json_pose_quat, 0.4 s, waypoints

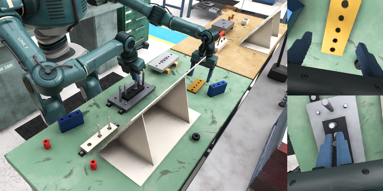R 369 109 92, 1 33 -95, 100 -1 1, 7. L 568 360 58, 0 0 -100, -100 -3 0, 76. Base. Camera 858 -526 644, -44 64 -63, 80 60 5
{"right": {"position": [0.369, 0.109, 0.092], "rotation": [0.114, -0.702, -0.693, -0.120], "gripper": 0.007}, "left": {"position": [0.568, 0.360, 0.058], "rotation": [0.002, -0.718, 0.696, 0.000], "gripper": 0.076}, "base": [0.000, 0.000, 0.000]}

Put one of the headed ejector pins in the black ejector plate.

{"right": {"position": [0.369, 0.109, 0.089], "rotation": [0.114, -0.701, -0.693, -0.121], "gripper": 0.021}, "left": {"position": [0.569, 0.360, 0.057]}}
